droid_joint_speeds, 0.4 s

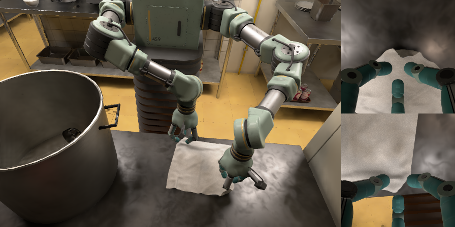R joints 98 -6 -116 87 -101 75 14, 439 102 63, 0 0 -100, -58 -81 0, 28, tips 0 -22 146, 19 11 146, -19 11 146. L joints 91 33 -109 71 -109 86 -13, 597 260 58, 0 0 -100, 91 -42 0, 21, tips 0 18 146, 16 -9 146, -16 -9 146. Torso joints 447. Camera 960 82 693, -72 -4 -70, -9 100 3

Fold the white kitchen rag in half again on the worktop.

[-0.07, 0.03, 0.00, -0.10, -0.03, 0.03, 0.57, 0.80, 0.000, 0.000, 0.000, 0.000, 0.000, 0.000, 0.000, 0.000, 0.000, -0.06, -0.01, -0.01, 0.09, -0.04, -0.08, 0.01, 0.88, 0.000, 0.005, 0.003, 0.006, -0.003, 0.003, -0.007, -0.004, 0.004, 0.000]
